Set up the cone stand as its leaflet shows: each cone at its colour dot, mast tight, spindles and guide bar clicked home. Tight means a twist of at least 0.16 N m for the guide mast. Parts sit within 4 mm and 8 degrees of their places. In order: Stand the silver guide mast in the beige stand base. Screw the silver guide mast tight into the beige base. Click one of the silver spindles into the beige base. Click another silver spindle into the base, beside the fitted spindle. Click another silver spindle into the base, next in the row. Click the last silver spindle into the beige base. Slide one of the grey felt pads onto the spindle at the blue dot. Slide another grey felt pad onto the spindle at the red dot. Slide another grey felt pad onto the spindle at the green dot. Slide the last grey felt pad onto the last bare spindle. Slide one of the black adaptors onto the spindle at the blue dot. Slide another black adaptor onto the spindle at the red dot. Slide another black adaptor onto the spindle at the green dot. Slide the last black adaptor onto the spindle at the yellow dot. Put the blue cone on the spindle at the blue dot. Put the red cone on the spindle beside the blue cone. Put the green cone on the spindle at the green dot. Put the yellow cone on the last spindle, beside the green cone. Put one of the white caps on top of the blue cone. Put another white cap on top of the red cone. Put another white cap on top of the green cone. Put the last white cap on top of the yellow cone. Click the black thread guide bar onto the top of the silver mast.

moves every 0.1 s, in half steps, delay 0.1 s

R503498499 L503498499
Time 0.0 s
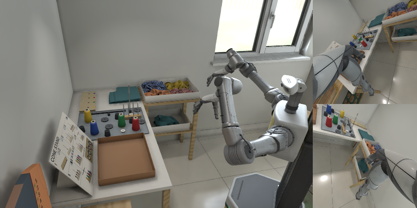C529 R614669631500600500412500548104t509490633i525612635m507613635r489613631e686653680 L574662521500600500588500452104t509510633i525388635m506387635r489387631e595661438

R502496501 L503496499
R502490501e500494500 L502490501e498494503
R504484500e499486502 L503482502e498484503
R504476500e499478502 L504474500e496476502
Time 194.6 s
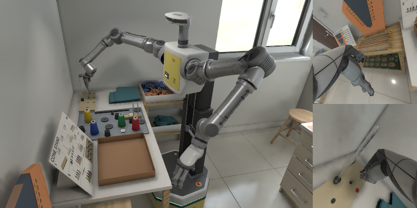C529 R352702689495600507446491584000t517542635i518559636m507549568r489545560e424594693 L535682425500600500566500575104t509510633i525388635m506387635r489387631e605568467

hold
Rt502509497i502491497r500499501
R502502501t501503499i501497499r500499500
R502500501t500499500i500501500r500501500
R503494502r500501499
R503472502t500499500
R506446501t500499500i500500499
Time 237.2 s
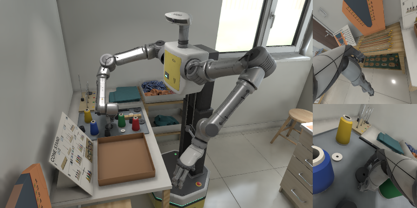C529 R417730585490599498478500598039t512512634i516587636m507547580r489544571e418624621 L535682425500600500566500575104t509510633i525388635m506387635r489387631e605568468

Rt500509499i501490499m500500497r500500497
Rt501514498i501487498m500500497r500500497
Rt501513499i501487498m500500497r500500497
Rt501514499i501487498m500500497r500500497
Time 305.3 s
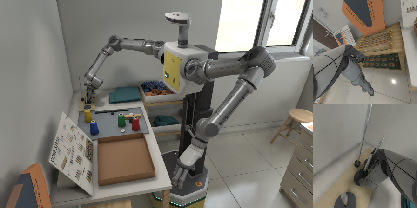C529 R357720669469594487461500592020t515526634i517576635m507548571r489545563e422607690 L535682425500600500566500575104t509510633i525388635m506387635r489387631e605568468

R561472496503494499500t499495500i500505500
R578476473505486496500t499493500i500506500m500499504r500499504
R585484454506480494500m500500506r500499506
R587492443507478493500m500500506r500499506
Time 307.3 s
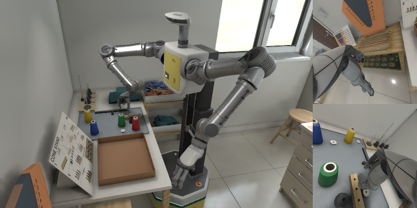C529 R444710612496600497409498541030t513519634i516582635m507547580r489543571e413616644 L535682425500600500566500575104t509510633i525388635m506387635r489387631e605568467

R560504457505484496500e523500384
R536520476504490498500e517504423
R517522492
R506510501
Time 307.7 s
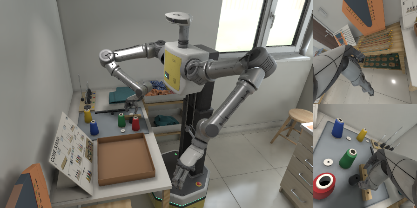C529 R457712602499600500405499530030t513519634i516582635m507547580r489543571e417617620 L535682424500600500566500575104t509510633i525388635m506387635r489387631e605568468

R501500503499500497500
hold
hold
R502500501
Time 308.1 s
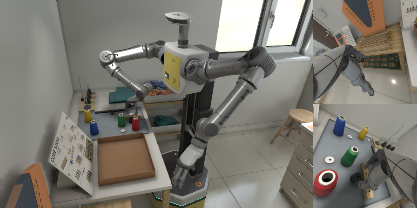C529 R458713602501600500404501529030t513519634i516582635m507547580r489543571e417618620 L535682425500600500566500575104t509510633i525388635m506387635r489387631e605568468

hold
hold
hold
hold
hold
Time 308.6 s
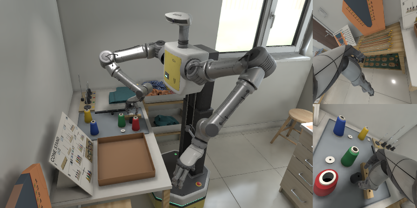C529 R458713602501600500404501529030t513519634i516582635m507547580r489543571e417618620 L535682425500600500566500575104t509510633i525388635m506387635r489387631e605568468

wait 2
R497528505
R494554506
R495556504499500502500
R499546502
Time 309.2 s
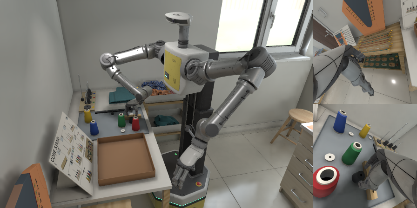C529 R457721602501600500404500530030t513519634i516582635m507547580r489543571e418622620 L535682425500600500566500575104t509510633i525388635m506387635r489387631e605568468

R501526503
hold
hold
hold
R502500501t500502500i500498500
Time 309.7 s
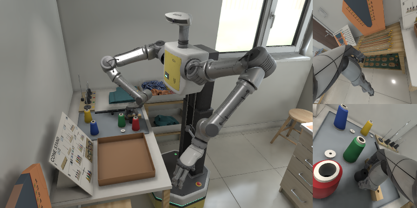C529 R457726602500600500404500530030t513519634i516582635m507547580r489543571e419627620 L535682425500600500566500575104t509510633i525388635m506387635r489387631e605568468

Rt501505500i500495500
Rt501509500
Rt501505500i500495500
Rt501504500i500495500
Rt501503500i500495500
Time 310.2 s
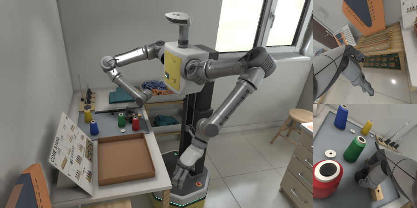C529 R457726602500600500404500530021t514526634i516578635m507547580r489543571e419627620 L535682425500600500566500575104t509510633i525388635m506387635r489387631e605568468

Rt500501500i500498500
Rt500506499i501494499m500500499r500500499
Rt501510498i502490498m500500496r500500497
Rt501511497i502489497
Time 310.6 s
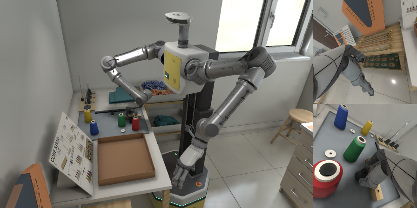C529 R457726602500600500404500530018t515527634i517574635m507547579r489543571e419627620 L535682425500600500566500575104t509510633i525388635m506387635r489387631e605568468

Rt501512497i501488497m500500497r500500497
Rt501512497m500500497r500500497
Rt501512498m500500497r500500497
Rt501512498m500500497r500500497
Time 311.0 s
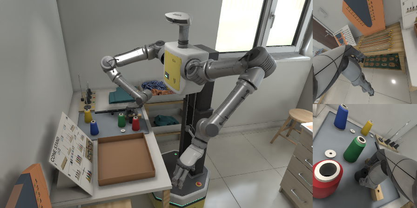C529 R457726602500600500404500530017t515528634i517573635m507547575r489543567e419627620 L535682425500600500566500575104t509510633i525388635m506387635r489387631e605568468

Rt501512498m500500497r500501497
R501494503t501511498i501490498m500500497r500501497
R501474503t501509498i501491498m500500497r500501497
R498452503t501508498i501492498m500501497r500501498
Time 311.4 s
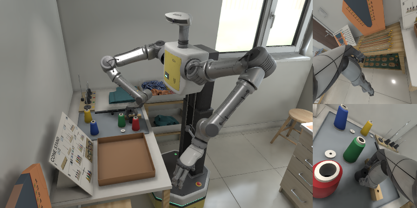C529 R457725602500600500404500530017t515528634i516574635m507547571r489544563e419627620 L535682425500600500566500575104t509510633i525388635m506387635r489387631e605568468

R490430508t501508498i501493498
R477420514500502500500t501507499i501493499r499502499
R448438527500506500500t501507499i501494499m500500501r500501500
R419462539500508500500t501506499
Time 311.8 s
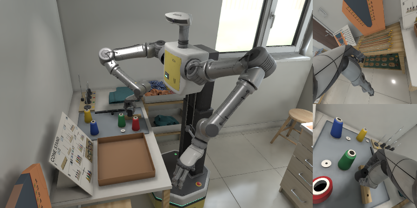C529 R453710604500600500405500531018t515527634i516574635m507548568r489546561e416615623 L535682425500600500566500575104t509510633i525388635m506387635r489387631e605568468

R408472546500510500500r500500501
R407472548500510500500t500506499m500500501r500500501
R408472546500510500500m500500501
R408472546500510500500r500499501
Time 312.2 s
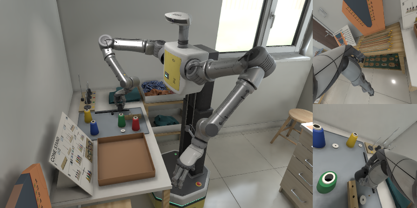C529 R435704612500600500407500537018t515527634i517574635m507548570r489546562e413597644 L534682425500600500566500575104t509510633i525388635m506387635r489387631e605568468

R409470544500510500500m500500501
R409472544502510501500i500494499e518448570
R408472546502510501500
R406472545499510502500
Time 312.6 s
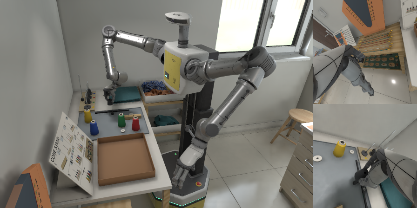C529 R412698623501600500410500544018t515527634i516574635m507548571r489545563e416585664 L535682425500600500566500575104t509510633i525388635m506387635r489387631e605568467

R408472546499510502500
R409472547499508502500
R409472544500508500500
R409472544500510500500
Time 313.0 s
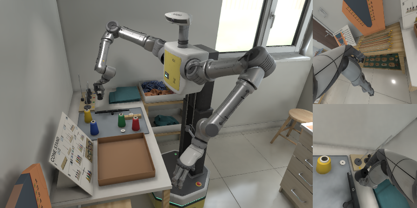C529 R391692633501600500414501551018t515527634i516574635m507548571r489545563e421579677 L535682425500600500566500575104t509510633i525388635m506387635r489387631e605568467

R409474544501510503500
R410474545501510503500e505498510
R414474543499510502500e503498507
R424478540499508502500
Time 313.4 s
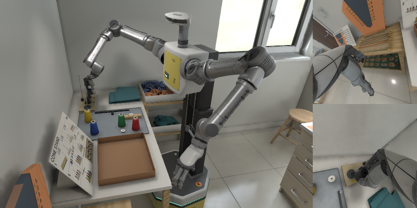C529 R371686642501600500418500557018t515527634i516574635m507548571r489545563e424577683 L535682425500600500566500575104t509510633i525388635m506387635r489387631e605568467

R444494529499506502500
R468510518
R488510509
hold
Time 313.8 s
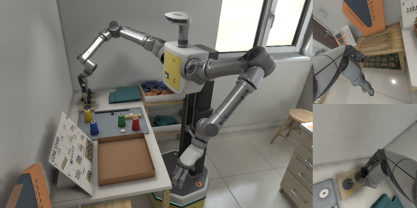C529 R359686647501600500420501560018t515527634i516574635m507548571r489545563e423579683 L535682425500600500566500575104t509510633i525388635m506387635r489387631e604568467

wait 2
R502498501
Rt500506499i501494499m500500501r500500501
Rt500506499
Rt500506499
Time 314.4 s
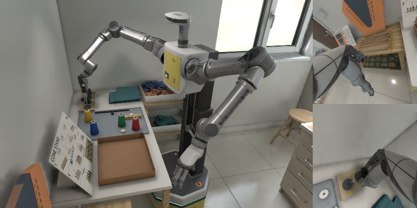C529 R359686647500600500420500560018t515527634i516574635m507548571r489545563e423579683 L535682425500600500566500575104t509510633i525388635m506387635r489387631e605568467

R503502502t500506499
R505512503t500506499
R508526503t500506499
R506540501t500506499
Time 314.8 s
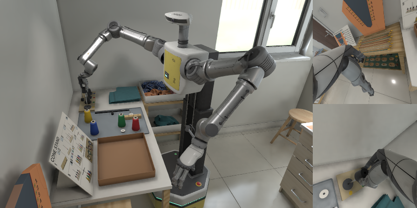C529 R360687647500600500420500560018t515527634i516574636m507548572r489545564e423580683 L535682425500600500566500575104t509510633i525388635m506387635r489387631e604568467

R503548502499500502500t500506499
R504554505490500508500t500506499
R504556505479500515500t500506499
R505556508473502521500t500506499
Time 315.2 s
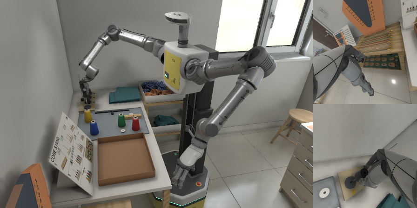C529 R360698647498600497420500560018t515527634i516574635m507548572r489545564e421586682 L534682425500600500566500575104t509510633i525388635m506387635r489387631e604568467

R506556509473500521500t500506499
R505560508476500520500t500506499e499548513
R504564505481500516500t500506499e495554504
R503556502488500509500t500506499e493548496
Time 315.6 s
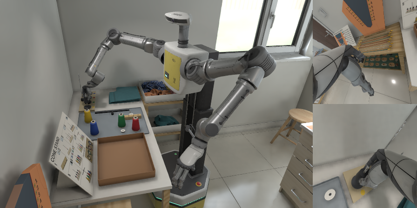C529 R361709648485597480420500560018t515527634i516574635m507548572r489545564e421595686 L535682425500600500566500575104t509510633i525388635m506387635r489387631e605568467

R502540501t500506499
R502520501498500503500t500506499
Rt500506498
Rt500506498
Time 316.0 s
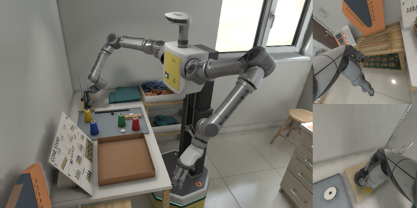C529 R361720648480594473420501560017t515528635i516574635m507548572r489545564e420602686 L534682425500600500566500575104t509510633i525388635m506387635r489387631e605568467

Rt499506499
Rt500504499i501496499
Rt500502500i500499500
R501498503t500499500i500501500
R501496503
R502492504t500499500i500501500
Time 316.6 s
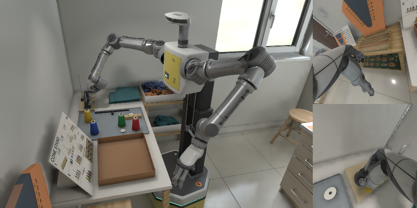C529 R361720648479594473420500560019t515527634i516575636m507548572r489545564e420602686 L535682425500600500566500575104t509510633i525388635m506387635r489387631e605568467

R507470507t500499500i500501500
R510444511t500497500i500503500
R505422510t499494500i500506500m500500502r500499502
R504408505t499494500i500506500m500499505r500499505
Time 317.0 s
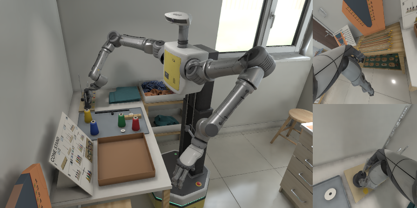C529 R362714649479594473420500560021t514525634i516577636m507548572r489545564e422597689 L534682425500600500566500575104t509510633i525388635m506387635r489387631e604568467

R507402493m500500506r500499506e523434519
R511406479m500500506r500499505
R522430453
R536460428
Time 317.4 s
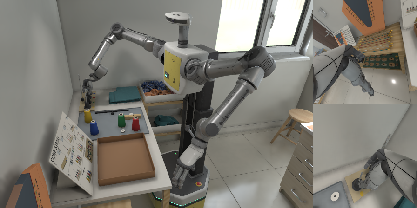C529 R363693647479594472420500560029t513519634i516582636m507547578r489544570e428584695 L535682425500600500566500575104t509510633i525388635m506387635r489387631e605568467

R541486415r500500501
R544502410
R544506410e466504427
R544508410
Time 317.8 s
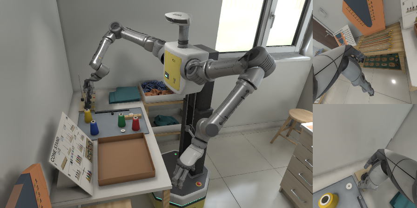C529 R372689630479594473420500560030t513519634i516582636m507547580r489543571e424582687 L535682425500600500566500575104t509510633i525388635m506387635r489387631e605568467

R546508411
R545508413
R545508413
R545508413e481518410
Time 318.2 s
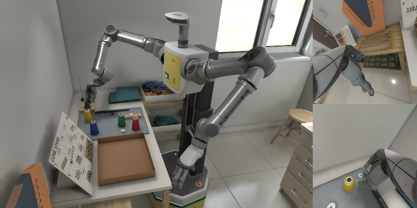C529 R381690609479594473420500560030t513519634i516582636m507547580r489543571e417585670 L535682425500600500566500575104t509510633i525388635m506387635r489387631e605568467

R542508413e485514406
R543508412e490520407
R545506413
R546506415
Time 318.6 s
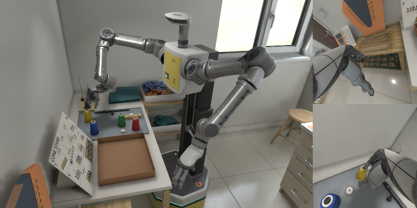C529 R391692589479594473420500560030t513519634i516582636m507547580r489543571e414589650 L535682425500600500566500575104t509510633i525388635m506387635r489387631e605568468

R540508421
R534510430
R522518450
R508524472
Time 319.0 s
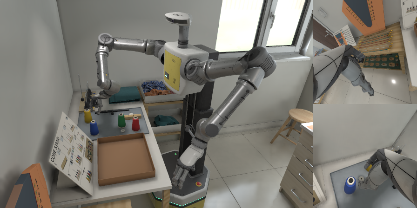C529 R399694573479594473420500560030t513519634i516582636m507547580r489543571e414594633 L535682425500600500566500575104t509510633i525388635m506387635r489387631e605568468

R501516491
hold
R501498503
hold
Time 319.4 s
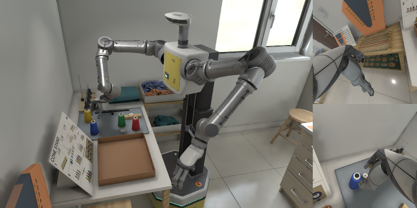C529 R401698567479594473420500560030t513519634i516582636m507547580r489543571e415597628 L535682425500600500566500575104t509510633i525388635m506387635r489387631e605568468

hold
R501498503500502500500
hold
hold
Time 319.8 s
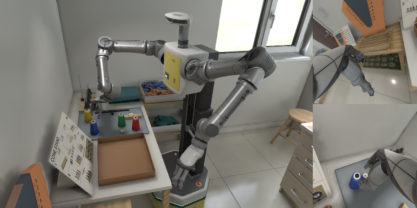C529 R401698567479594473421500561030t513519634i516582636m507547580r489543571e415597628 L535682425500600500566500575104t509510633i525388635m506387635r489387631e605568468

R497520498t500499500i500501500
R493540493t499495500i500505500
R489548491
R487546490
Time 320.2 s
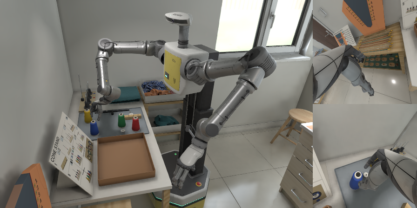C529 R400701566479594473421500561030t513519634i516583636m507547580r489543571e415601627 L535682425500600500566500575104t509510633i525388635m506387635r489387631e605568468

R491538492
R496528495
R498514499
hold
